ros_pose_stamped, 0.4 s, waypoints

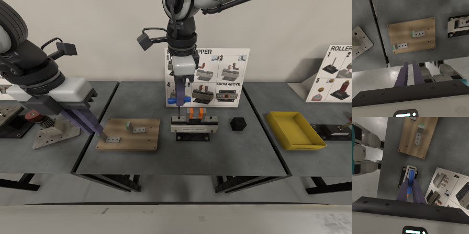R 451 -13 1068, 0 0 -100, 99 12 0, 15. L 334 247 1058, 0 0 -100, -1 -100 0, 16. Base. Head 0 52. Camera 145 0 1361, 62 0 -79, 0 -100 0
right_pose: {position: {x: 0.4508, y: -0.0133, z: 1.0679}, orientation: {x: 0.664, y: 0.747, z: 0.002, w: 0.001}}
right_gripper: {position: 0.0154}
left_pose: {position: {x: 0.3336, y: 0.2467, z: 1.0580}, orientation: {x: -1.000, y: 0.005, z: 0.001, w: 0.000}}
left_gripper: {position: 0.0160}
base: {forward: 0.0000, left: 0.0000, turn_left: 0.000}
head: {pan: -0.001, tilt: 0.908}

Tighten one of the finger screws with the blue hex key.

right_pose: {position: {x: 0.4504, y: -0.0141, z: 1.0740}, orientation: {x: 0.664, y: 0.747, z: 0.000, w: 0.003}}
right_gripper: {position: 0.0128}
left_pose: {position: {x: 0.3334, y: 0.2466, z: 1.0583}, orientation: {x: -1.000, y: 0.005, z: 0.001, w: 0.000}}
head: {pan: -0.002, tilt: 0.906}
